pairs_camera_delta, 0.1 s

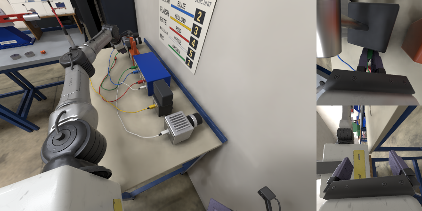R 140 267 286, -84 -28 46, 31 46 84, 94. L -257 -406 850, 13 18 98, 35 91 -21, 13. Base. Head 69 52. Camera 1270, 0 -62 -78

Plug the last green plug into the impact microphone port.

R: position x=+2 y=-1 z=+1 rotation rx=+0.1 ry=+0.1 rz=+0.0 | L: position x=+13 y=-4 z=+3 rotation rx=+0.4 ry=+0.4 rz=-0.1 grip=-13 | head pan=-0.1 tilt=+0.0
